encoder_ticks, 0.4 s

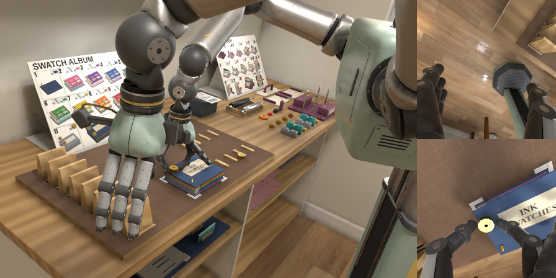R joints 107 8 -128 94 -54 15 -44, 520 -42 69, -1 -1 -100, -77 -64 1, 29, tips 0 -25 145, 23 103 129, 0 23 147, -23 101 131. L joints -25 141 12 107 -54 36 -133, 494 404 269, 0 0 -100, 0 -100 0, 126, tips 0 76 145, 23 -74 147, 0 -74 147, -23 -74 147. Torso joints 734. Base. Camera 355 875 610, 8 -90 -43, -98 -16 14
3265,2138,595,3119,1433,2213,1543,29,0,-25,145,23,103,129,0,23,147,-23,101,131,1765,3647,2190,3267,1438,2455,531,126,0,76,145,23,-74,147,0,-74,147,-23,-74,147,734,0,0,2048

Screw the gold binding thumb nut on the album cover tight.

3270,2139,593,3126,1436,2207,966,29,0,-24,145,23,103,129,0,23,147,-23,103,129,1766,3648,2190,3267,1438,2456,530,126,0,76,145,23,-74,147,0,-74,147,-23,-74,147,733,0,0,2048
